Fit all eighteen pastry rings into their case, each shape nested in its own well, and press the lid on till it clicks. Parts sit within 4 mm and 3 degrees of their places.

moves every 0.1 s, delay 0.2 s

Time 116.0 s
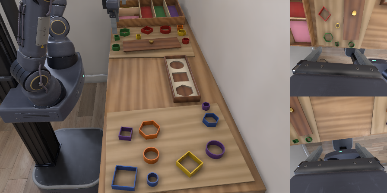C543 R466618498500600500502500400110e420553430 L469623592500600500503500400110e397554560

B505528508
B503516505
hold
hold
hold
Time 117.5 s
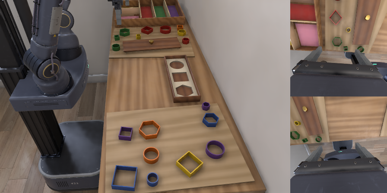C543 R468618515500600500505500400110e425554450 L473634605503600500503500400110e400555580

L522548478500508490500
L521549479500508490460
L518549482499507490460
L515548485499507490466
L510539490499506492500
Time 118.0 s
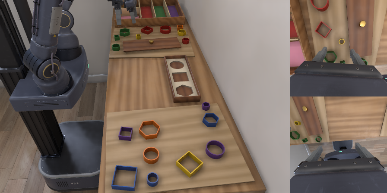C543 R468618515500600500505500400110e425554450 L484659595519598498489500401070e407558582

L505528494499504494500
L501517498500502497500
L499510499500501498500
L499505499
hold
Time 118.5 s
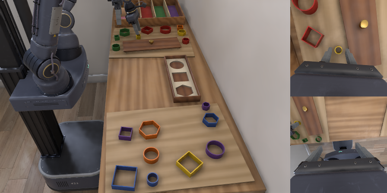C543 R468618515500600500505500400110e425554450 L488675592529596494481500402044e416563587

L499499499
hold
hold
hold
L499498499
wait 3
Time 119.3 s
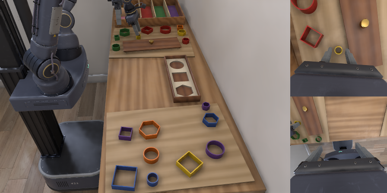C543 R468618515500600500505500400110e425554450 L488676592530595494481500402044e416564588

L499500499
L499502499
L499504499
L499504499500501500500
L499504498
L499504498
L499505498
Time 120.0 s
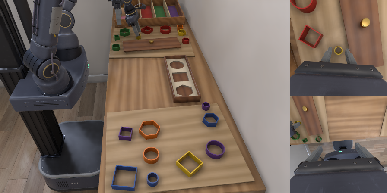C543 R468618515500600500505500400110e425554450 L488677592529595494480500402044e417565588

L499505499
L498505499
L498504499501500500480
L499503499
L500502499
